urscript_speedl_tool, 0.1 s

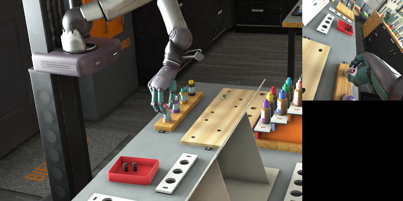R -2 667 1543, 3 100 0, -72 2 -70, 21, tips 15 30 124, 23 65 125, 6 65 125, -10 43 56, -22 42 51. Base. Camera 733, -3 38 92, 100 8 0

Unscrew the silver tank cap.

speedl(in_tool([-0.006, 0.003, 0.004, 0.07, -0.02, -1.66]), a=5)
rq_move(239)
set_thumb([0.000, 0.000, 0.000])
set_index([0.000, 0.000, 0.000])
set_middle([0.000, 0.000, 0.000])
set_ring([0.000, 0.000, 0.000])
set_little([0.000, 0.000, 0.000])
set_base([0.000, 0.000, 0.00])
